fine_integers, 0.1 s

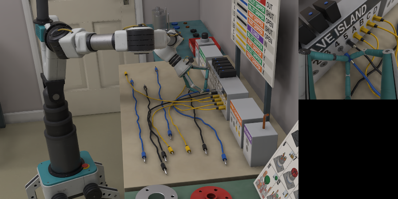R 638 -426 33, 49 -56 -66, -82 -5 -56, 9, tips 0 -6 161, 12 6 166, -12 5 166. Base. Camera -250 -1906 877, 33 83 -45, 91 -40 -6
63755,-42551,3280,-18810,21609,-12866,853,0,-575,16139,1212,600,16619,-1167,508,16641,0,0,0

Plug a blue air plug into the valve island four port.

64516,-42932,3485,-19367,20847,-13239,0,0,-592,16238,-35,277,16019,335,403,15836,5,7,0
